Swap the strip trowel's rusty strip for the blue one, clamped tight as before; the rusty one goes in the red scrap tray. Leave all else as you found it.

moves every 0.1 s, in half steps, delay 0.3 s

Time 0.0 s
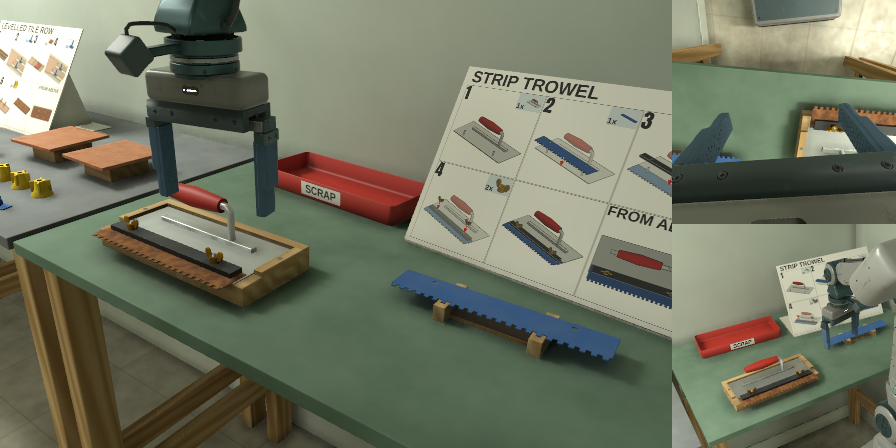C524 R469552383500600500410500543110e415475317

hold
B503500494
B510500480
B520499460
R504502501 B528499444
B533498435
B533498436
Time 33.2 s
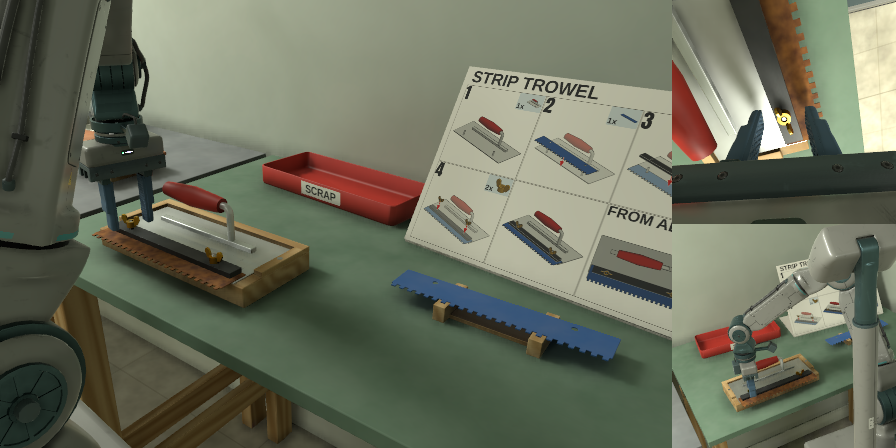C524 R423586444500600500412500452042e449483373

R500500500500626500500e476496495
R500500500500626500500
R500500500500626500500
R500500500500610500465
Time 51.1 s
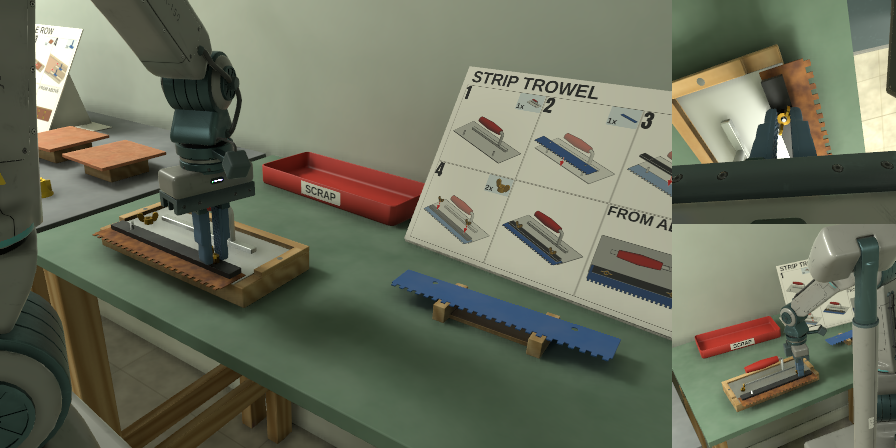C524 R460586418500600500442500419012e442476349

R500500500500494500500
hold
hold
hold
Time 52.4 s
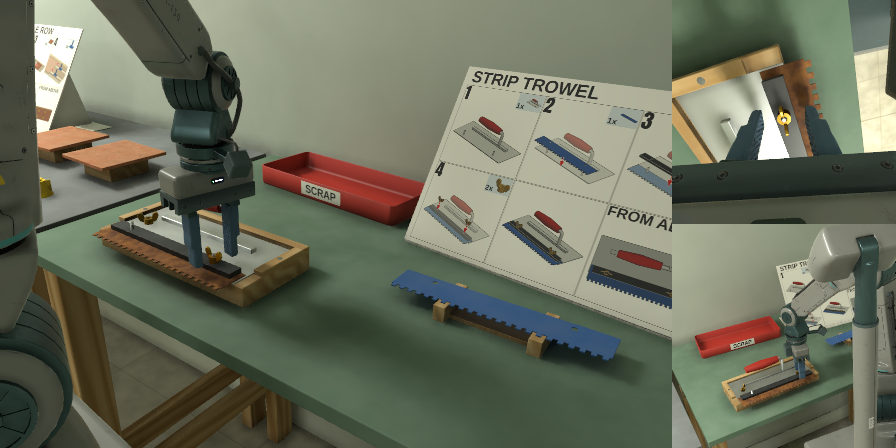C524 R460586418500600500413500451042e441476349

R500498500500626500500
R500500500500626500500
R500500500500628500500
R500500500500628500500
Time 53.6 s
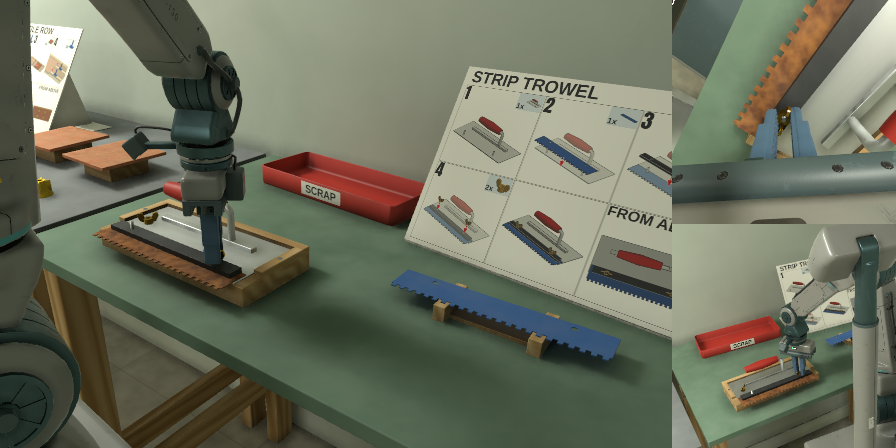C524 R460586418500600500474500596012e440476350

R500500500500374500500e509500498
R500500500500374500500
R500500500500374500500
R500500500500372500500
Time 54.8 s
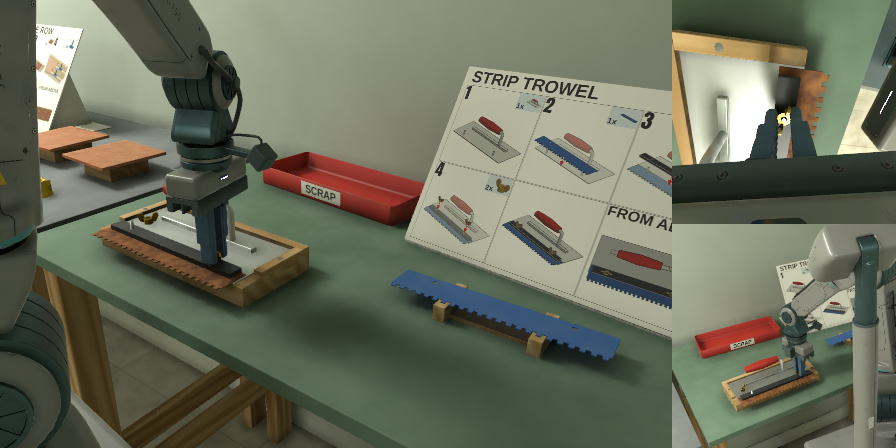C524 R460586418500600500478500403039e442476349

R500500500500550500500
R500500500500596500500
R500500500500620500500
R500500500500626500500
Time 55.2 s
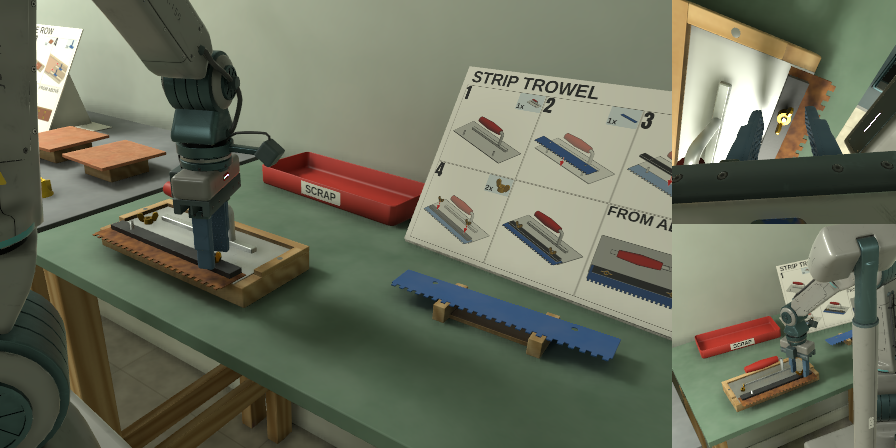C524 R460586418500600500478500402042e442476349

R500500500500626500500
R500500498500626500500
R500500498500626500500
R500500500500628500500
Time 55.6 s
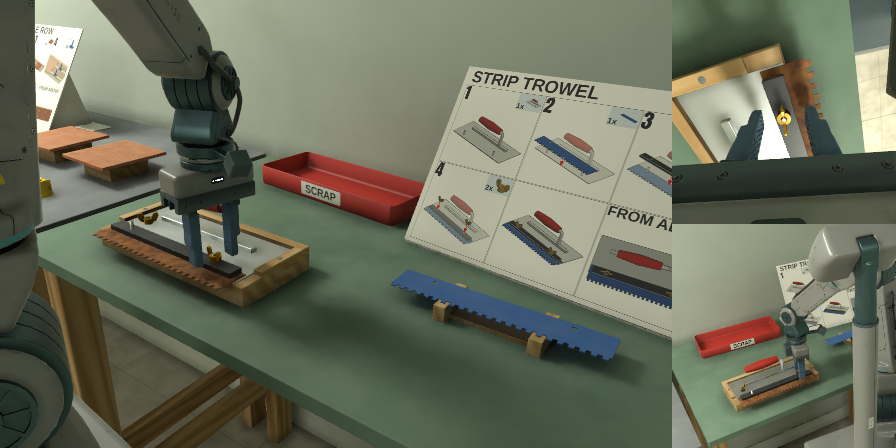C524 R460586418500600500413500451042e441476349

R498500500500628500500
R500500500500626500500
R500500500500626500500
R500500500500626500500
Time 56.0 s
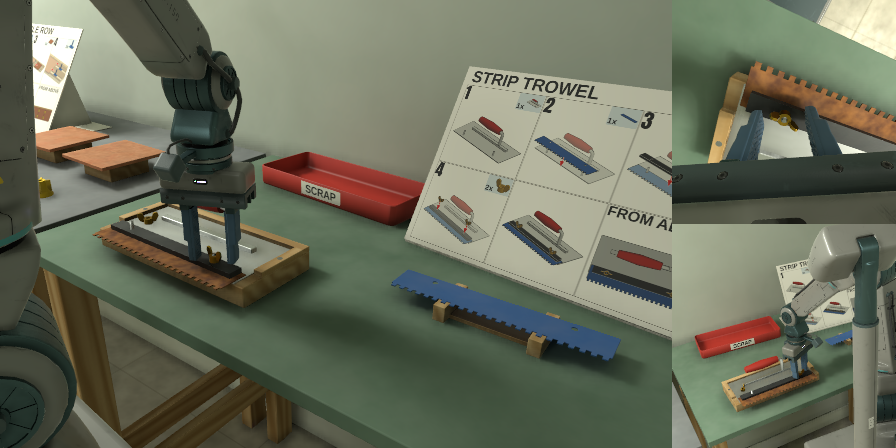C524 R460586418500600500408500538042e441476350

R500500500500626500500
R500498500500610500465
R500500500500528500500
R500500500500436500500
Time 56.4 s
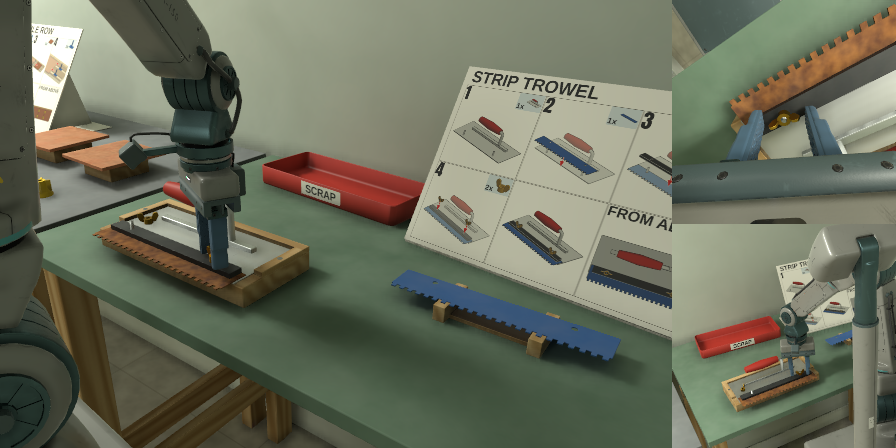C524 R459586418500600500472500596042e440476350

R500500500500384500500
R500500500500374500500
R500500500500372500500
R500500500500372500500
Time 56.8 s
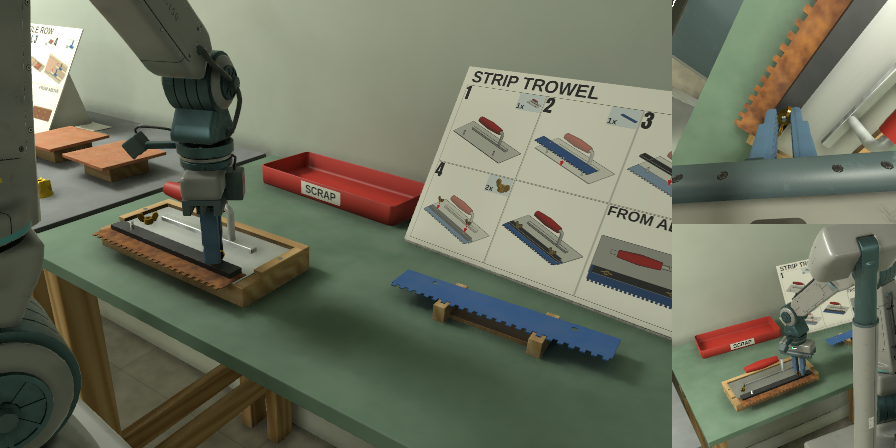C524 R460586418500600500474500596012e440476350

R500500500500374500500
R500502500500374502500e511502498
R500500500500374502500e511502498
R500500500500374502500e509500498
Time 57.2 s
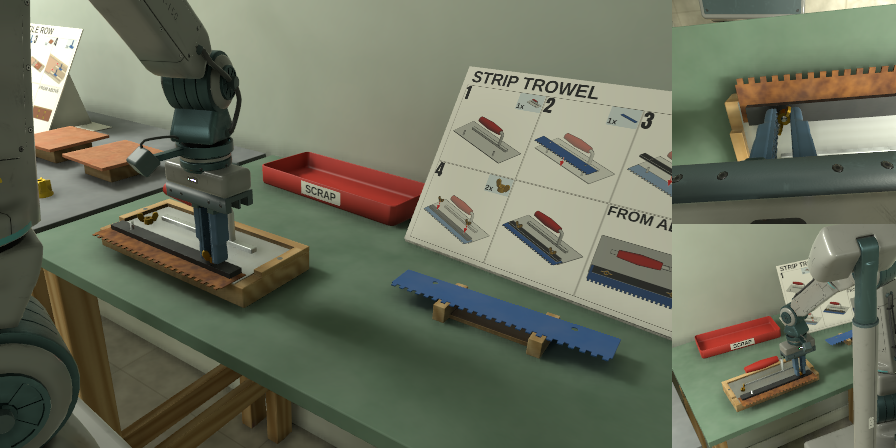C524 R460586418500600500408500539012e440476350

R500500500500372500500
R500502500500372500500
R500502500500374500500
R500502500500382500530
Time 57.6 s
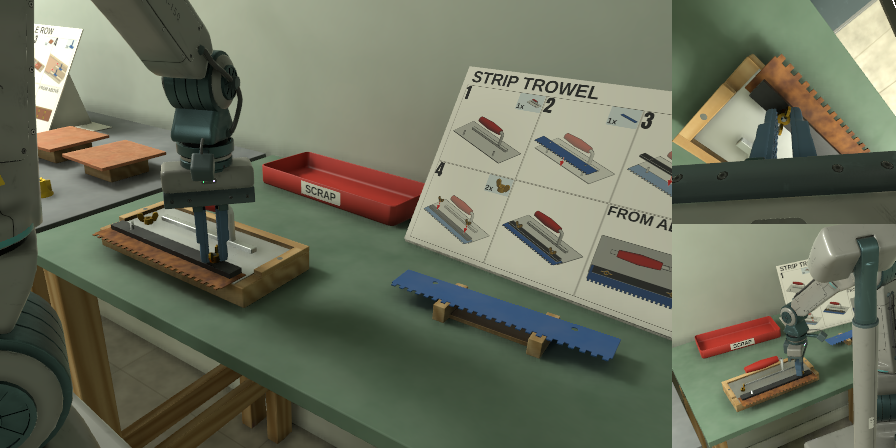C524 R460586418500600500412500453012e442476349

R500502500500422500500
hold
R500500500
R500498500500500500500
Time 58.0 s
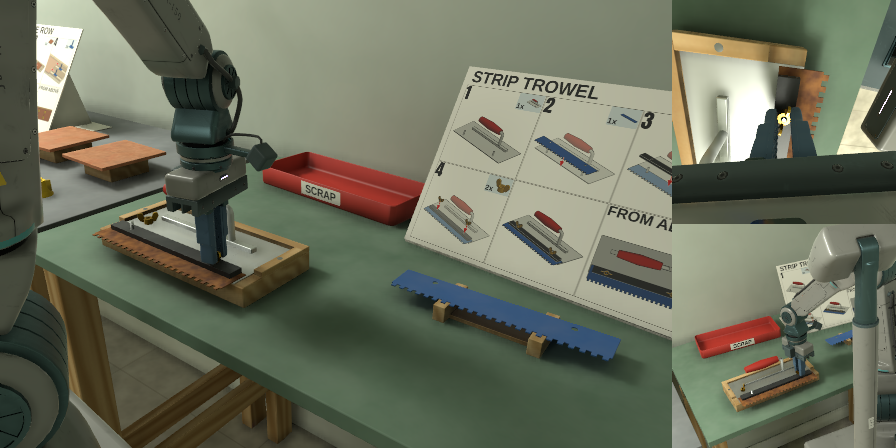C524 R460586418500600500477500403030e442476349

hold
R500500500
hold
hold
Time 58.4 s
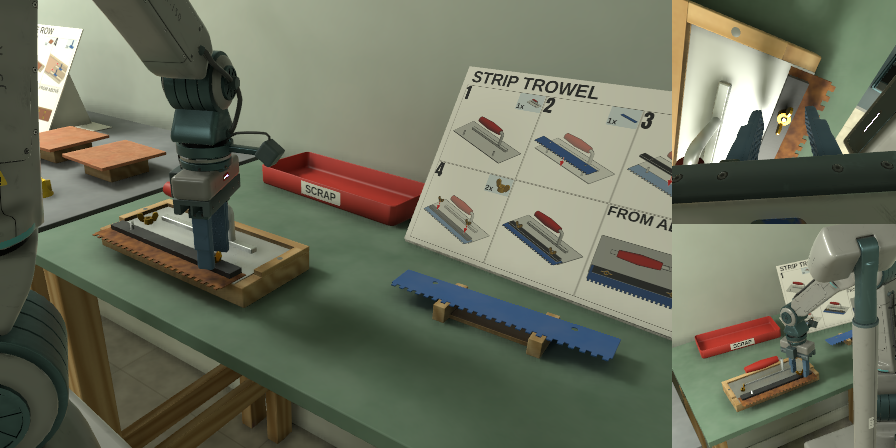C524 R460586418500600500483500401042e442476349

R500500500500550500500
R500498500500600500500
R500498500500624500500
R500500500500626500500
R500500498500628500500
R500500498500628500500
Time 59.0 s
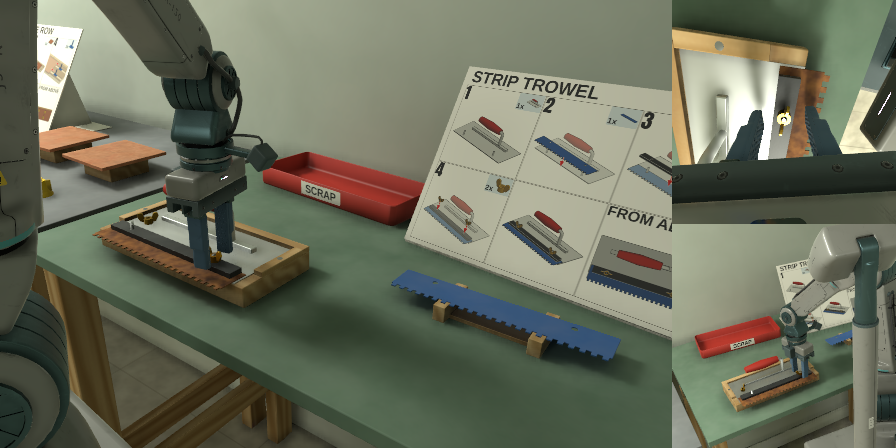C524 R460586418500600500442500418042e442476349

R498500500500626500500
R500500500500626500500
R500500500500626500500
R500500500500626500500
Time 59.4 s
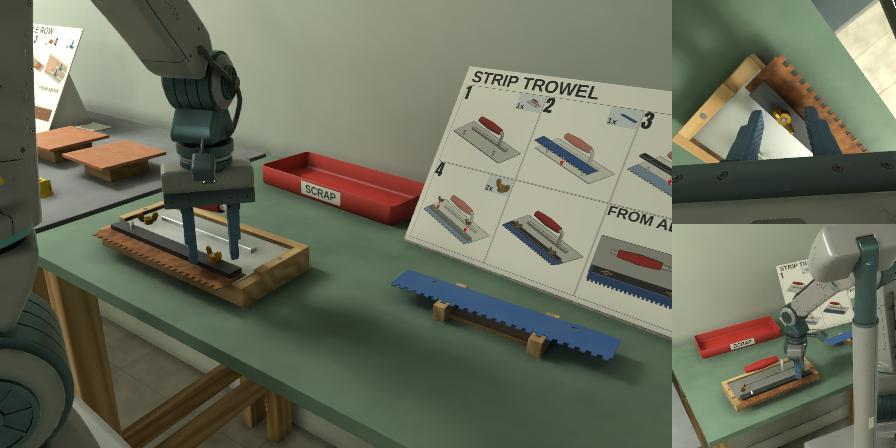C524 R460586418500600500400500494042e441476349

R502500500500626500500
R500498502500626500500
R500498500500626500500
R500500502500610500465
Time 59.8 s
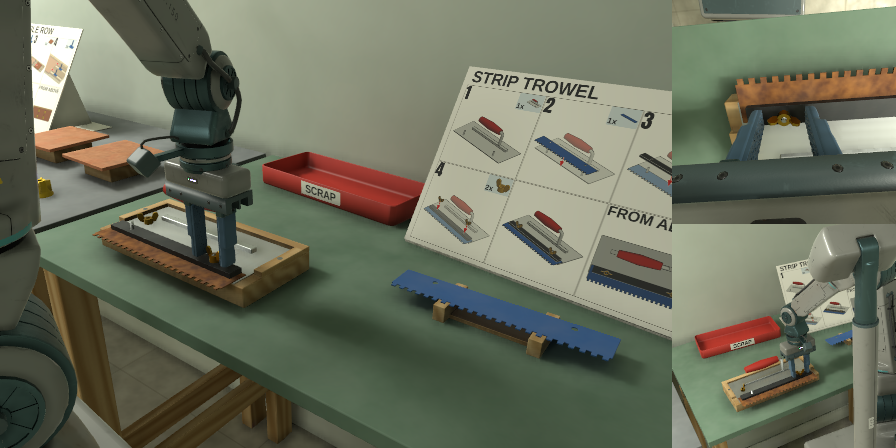C524 R459586418500600500433500574042e440476349

R502500500500528500500
R500500502500436500500
R500500500500384500500
R502500500500374500500
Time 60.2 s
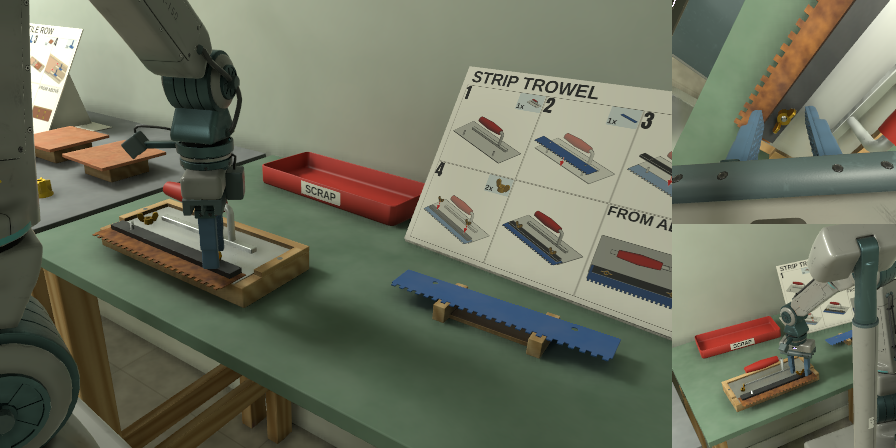C524 R459586418500600500506500600021e440476350

R502500500500372500500
R502500498500372500500
R500500500500374500500
R500500500500374500500
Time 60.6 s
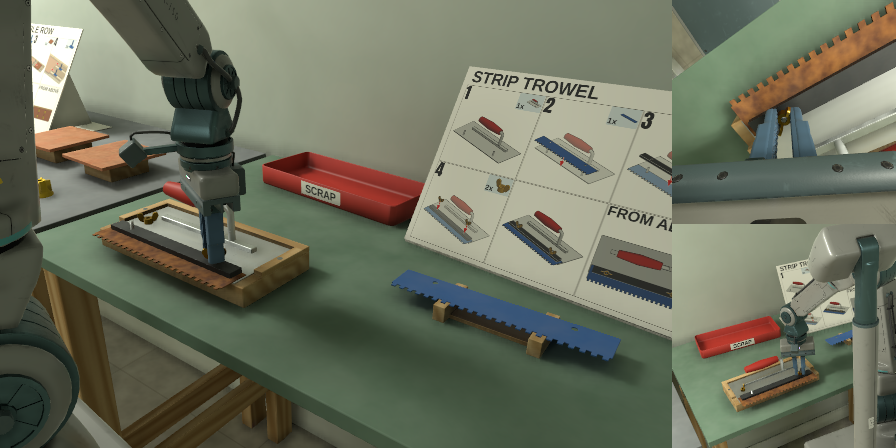C524 R460586418500600500434500575012e440476350

R500500500500374500500
R500500502500374500500e511500498
R500500500500372500500
R498500500500372502500
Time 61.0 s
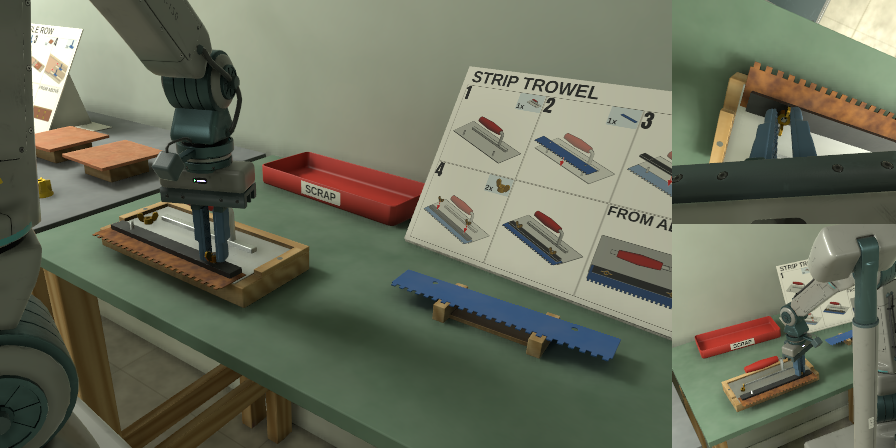C524 R460586418500600500400500495012e440476349

R498500500500374500500
R498500500500382500530
R498500500500422500500
hold
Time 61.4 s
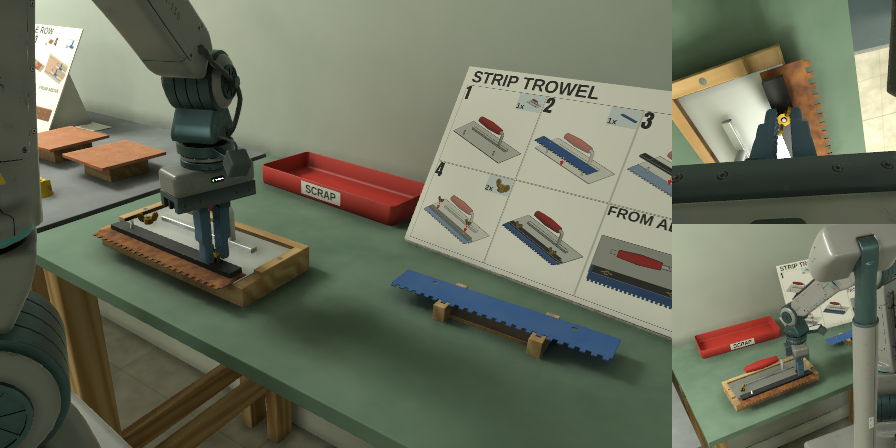C524 R460586418500600500441500419012e442476349

hold
hold
hold
hold
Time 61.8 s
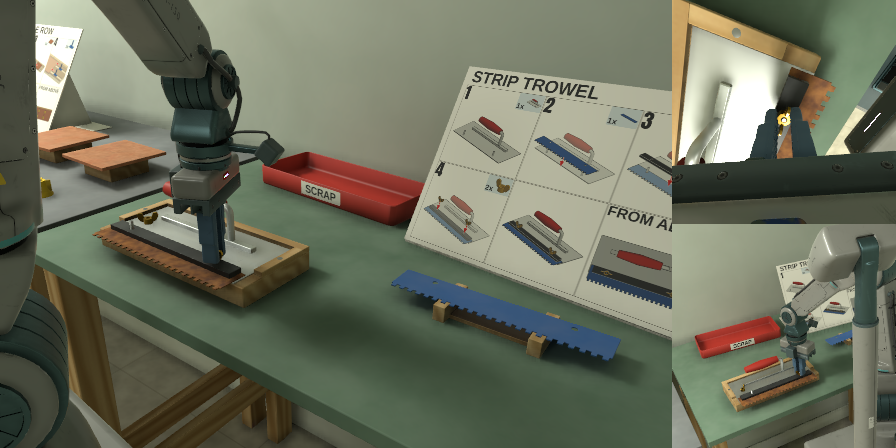C524 R460586418500600500483500401012e442476349

hold
R502500498500508500500
R502500498500550500500
R500500500500596500500
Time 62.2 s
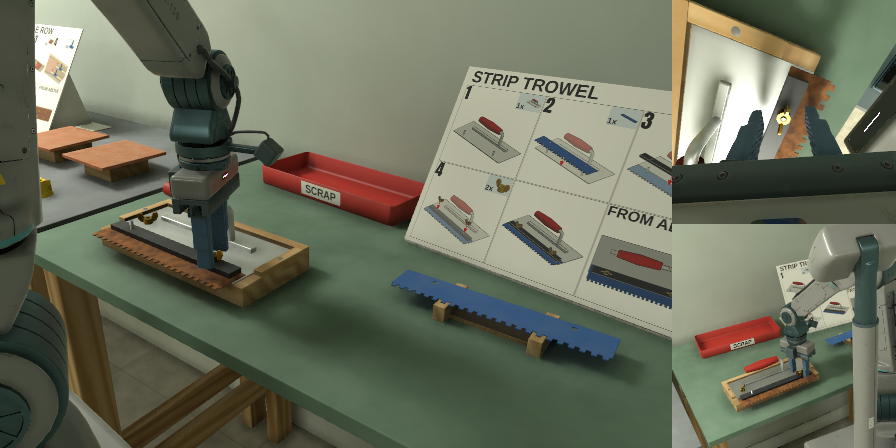C524 R459586418500600500483500402042e442476349

R498500500500620500500
R498500500500624500500
R500500500500626500500
R502500500500628500500
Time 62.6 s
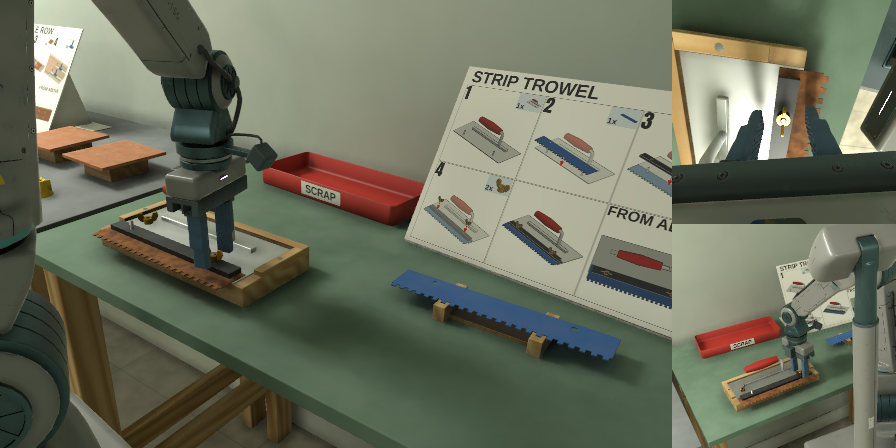C524 R460586418500600500442500418042e441476349

R502498500500628500500
R500498500500626500500
R498500500500626500500
R498500500500626500500
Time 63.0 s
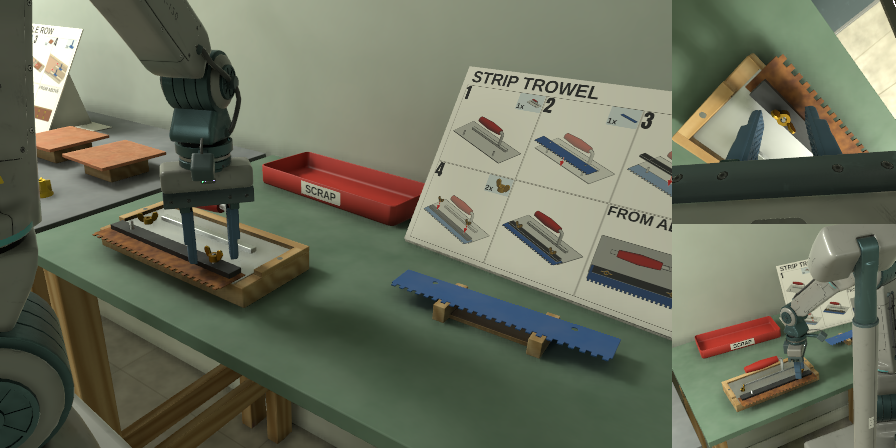C524 R460586418500600500400500494042e441475349

R500500500500626500500
R500500500500626500500
R500500500500626500500
R500500500500610500465
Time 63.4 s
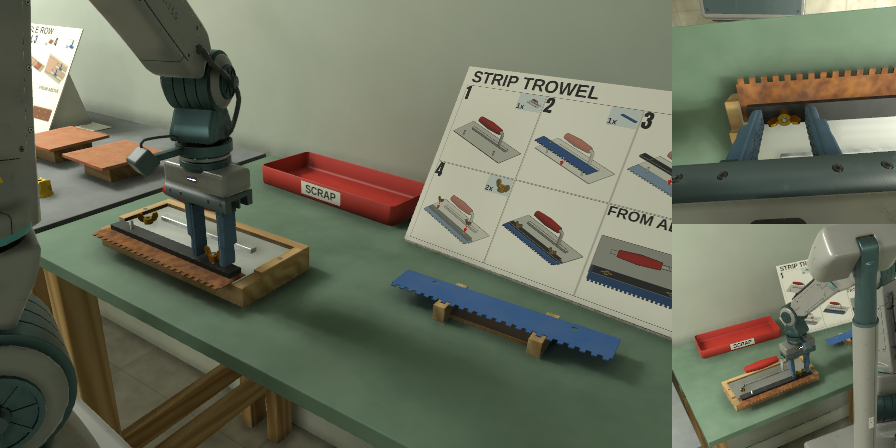C524 R459586418500600500433500574042e440475349

R502500500500528500500
R502500500502436500500
R500500500502384500500
R500500502500374500500
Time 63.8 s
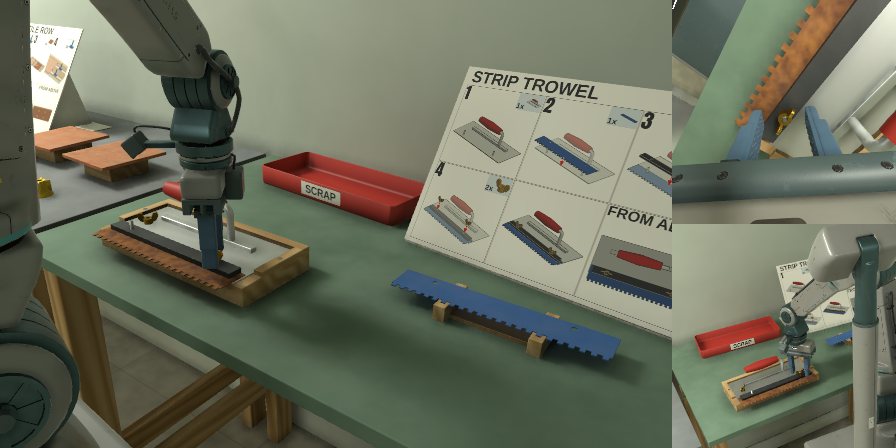C524 R459586418500600500506500600018e440476350

R500500502500372500500
R502500500500372500500
R502500500500372500500
R502500502500374500500
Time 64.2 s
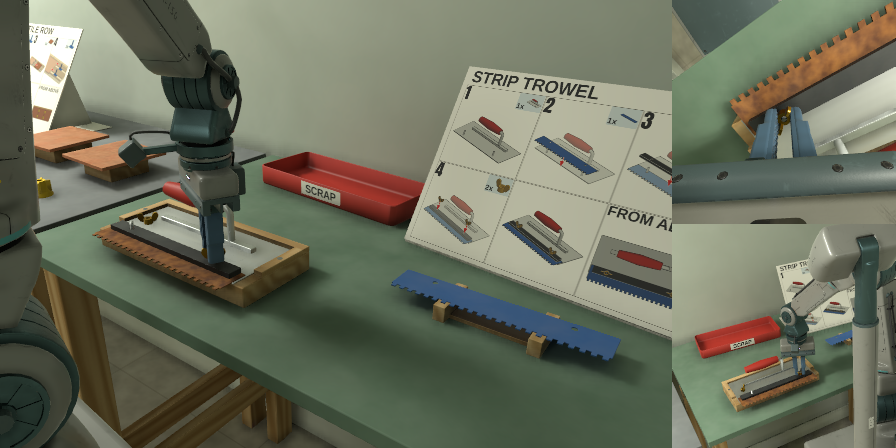C524 R459586418500600500434500576012e440475350

R502500502500374500500e509502498
R502500502500374500500e509502496
R500500502500374500500e507500497
R500500500500372500500
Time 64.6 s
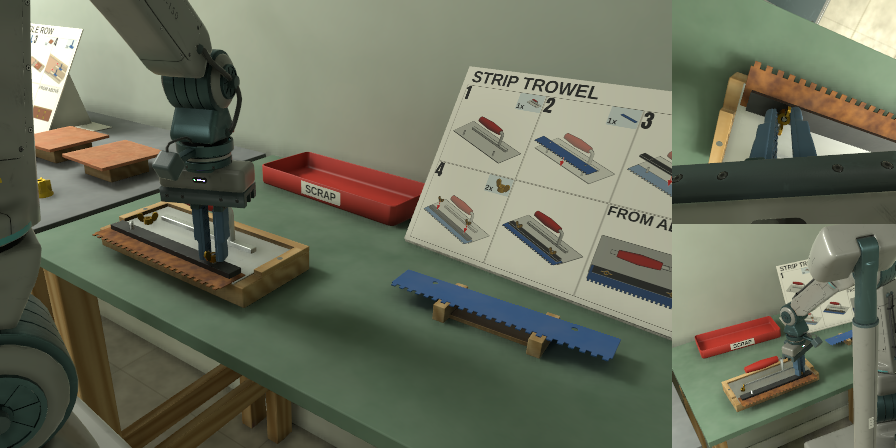C524 R460586418500600499400500495012e441476349

R500500500500372500500
R500500500500382500530
R500500500500424502500
R500500500500468502500
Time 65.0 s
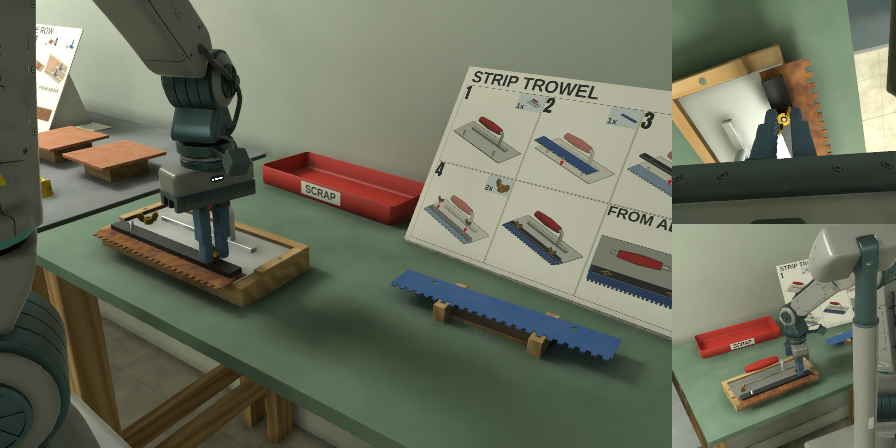C524 R460586418500600500441500419012e442476349

R500500500500494500500
hold
hold
hold
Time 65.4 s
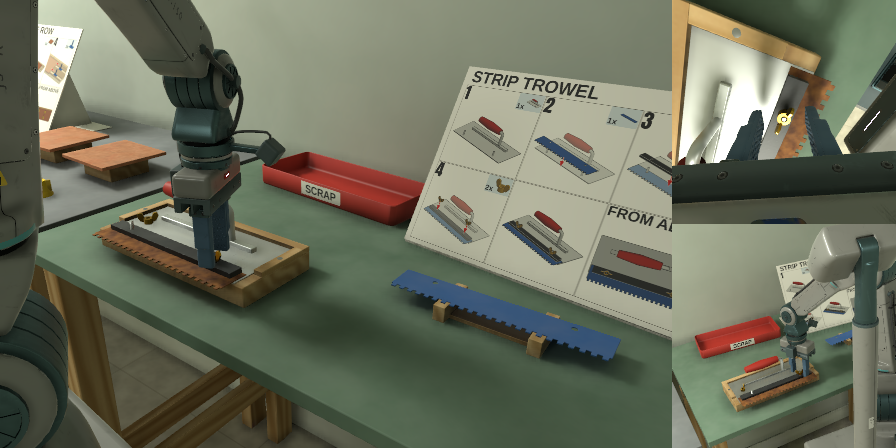C524 R460586418500600499484499401042e442476349

R500500500500550500500
R500500498500600500500
R500500500500626500500
R500500500500626500500
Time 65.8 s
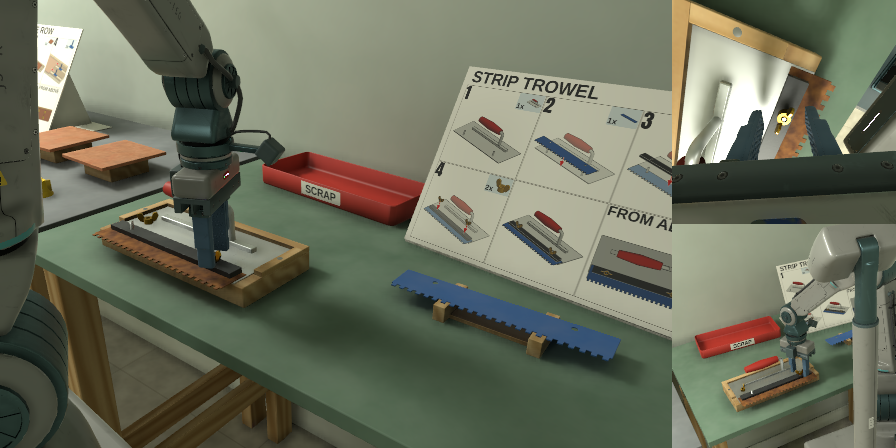C524 R460586418500600500472500404042e442476349

R500500500500626500500
R498500500500626500500
R500500500500626500500
R500500500500628500500
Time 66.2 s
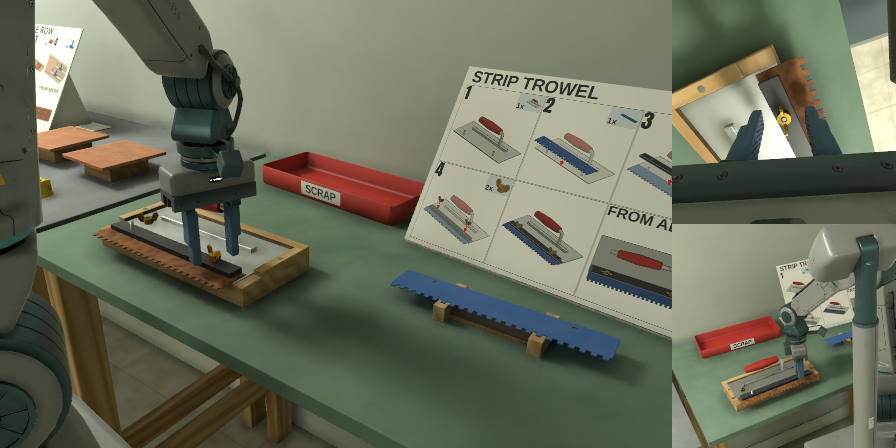C524 R460586418500600500408500461042e441476349

R500498500500628500500
R500498500500626500500
R500498500500626500500
R500500500500626500500
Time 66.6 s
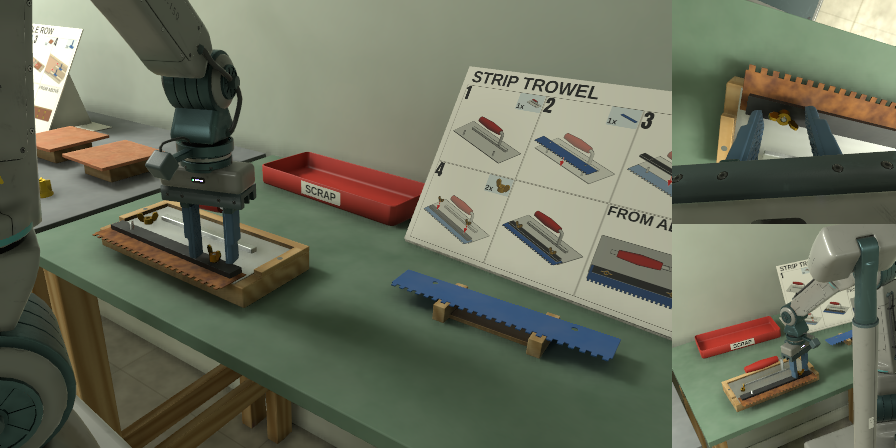C524 R459586418500600500413500549042e441476349

R500500500500626500500
R500500500500610500465
R502500498500528500500
R500500498500436500500
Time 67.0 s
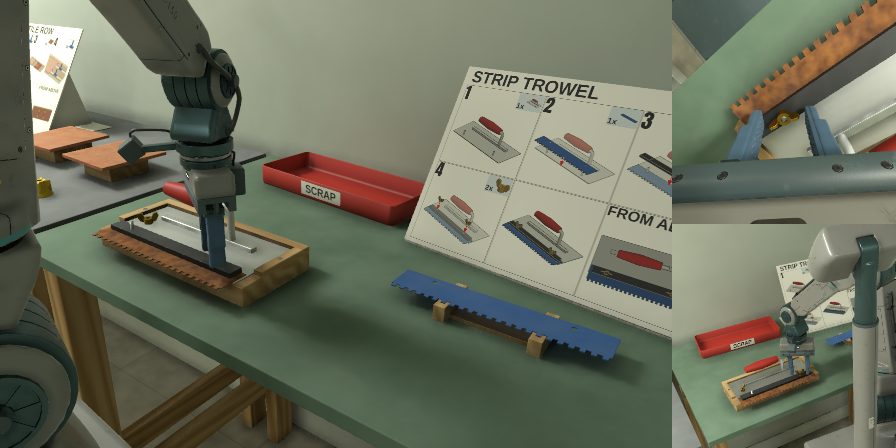C524 R459586418500600500483500599042e440476349

R502500500500384500500
R502500500500372500500
R502500502500372500500
R500500502500374500500
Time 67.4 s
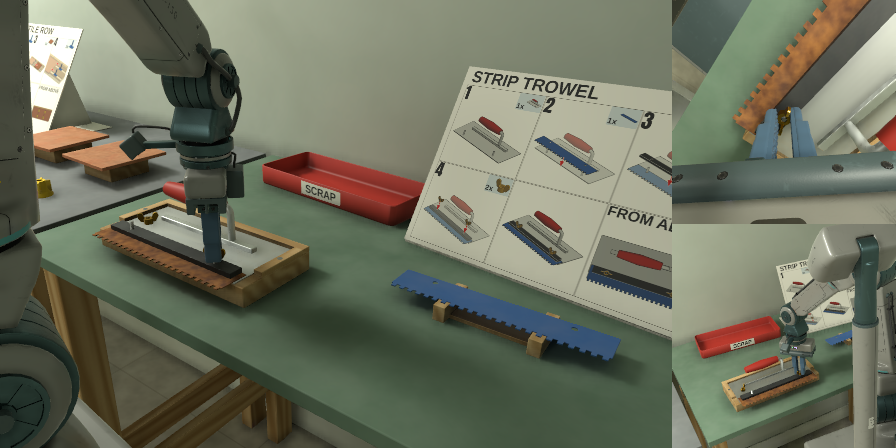C524 R459586418500600500463500593012e440476349

R500500502500374500500
R500500502500372500500
R500500502500372500500
R500500500500374500500e509500498
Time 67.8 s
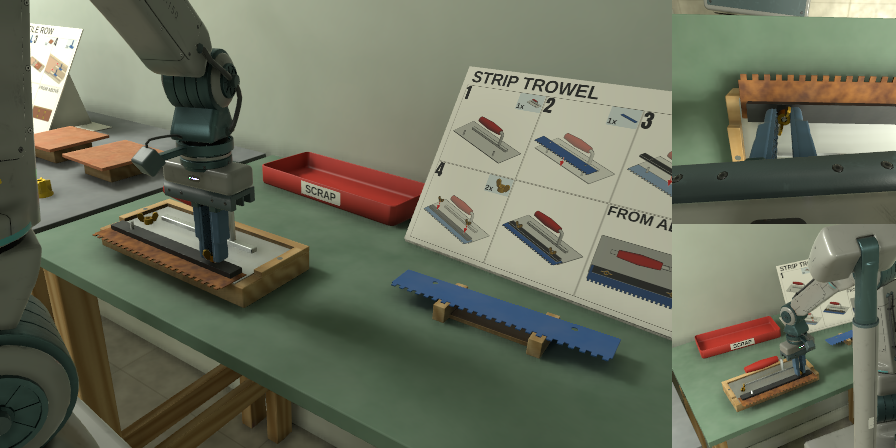C524 R460586418500600500404500529012e440476349

R500500500500374502500e509500496
R500500500500374502500e507500497
R500500502500372500500
R498500502500382500530
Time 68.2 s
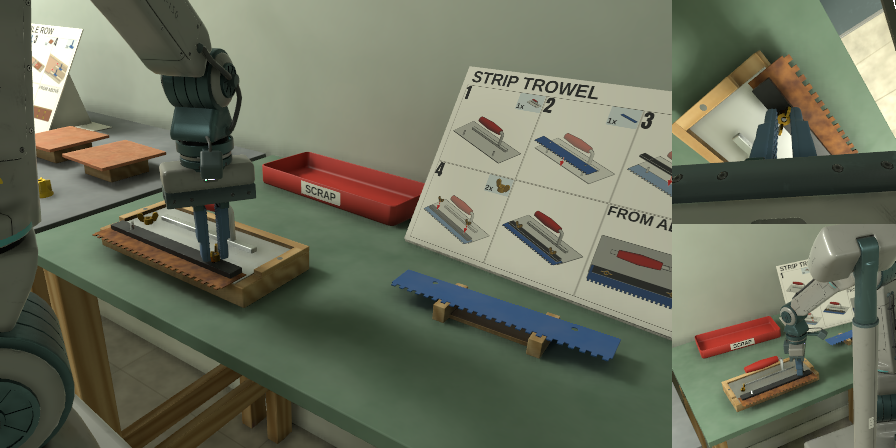C524 R460585418500600500418500443012e441476349

R498500502500422500500
hold
hold
R500500498500508500500
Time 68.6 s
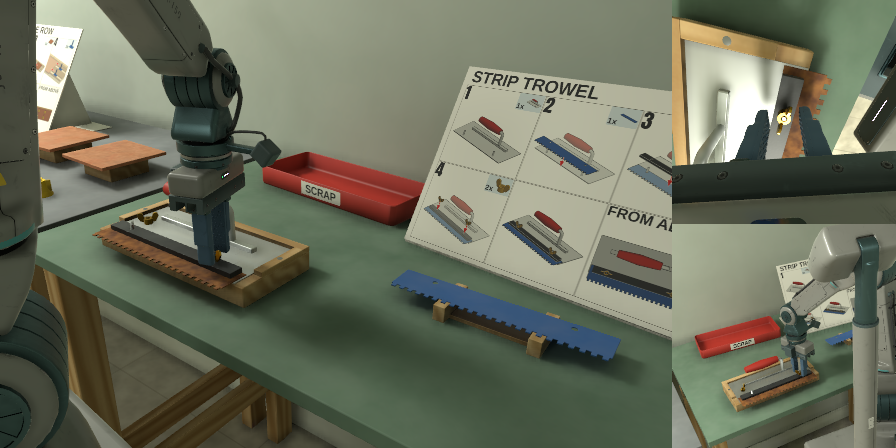C524 R460585418500600499481499402042e442476349

R500500498500550500500
R500500498500596500500
R500500500500622500500
R500500500500626500500
